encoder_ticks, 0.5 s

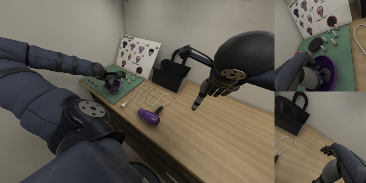R joints 113 7 -84 107 -102 98 -82, 435 76 235, 0 0 -100, 100 0 0, 96, tips 15 -12 123, 21 106 124, 4 106 125, -13 107 122, -28 104 102. L joints 44 128 -71 133 52 -42 83, 295 546 66, 1 1 -100, -71 -71 -1, 2, tips 16 -33 124, 16 -55 126, 6 -45 63, -10 -43 56, -22 -42 51. Torso joints 580. Base. Head 49 44. Camera 104 62 495, 47 54 -70, 76 -65 0
3336,2129,1096,3261,888,3165,1114,96,15,-12,123,21,106,124,4,106,125,-13,107,122,-28,104,102,2546,3508,1241,3562,2642,1567,2989,2,16,-33,124,16,-55,126,6,-45,63,-10,-43,56,-22,-42,51,580,0,0,2048,2608,2553

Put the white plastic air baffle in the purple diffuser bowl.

3336,2129,1096,3262,888,3165,1114,96,15,-12,123,21,106,124,4,106,125,-13,107,122,-28,104,102,2546,3508,1242,3562,2642,1566,2989,12,15,-29,124,15,-65,125,6,-45,68,-10,-42,61,-22,-41,55,580,0,0,2048,2608,2553
